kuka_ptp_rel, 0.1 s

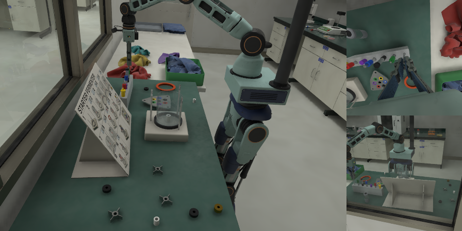R joints 18 56 -14 60 13 65 -38, 613 -277 162, 0 0 -100, 10 -99 0, 7. Torso joints 458. Base. Camera 443 1136 642, -7 -86 -50, -100 3 8

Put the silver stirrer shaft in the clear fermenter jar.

PTP_REL {A1 0.14, A2 -0.72, A3 -0.06, A4 -1.11, A5 -0.22, A6 1.84, A7 0.13}
GRIP(0.0)
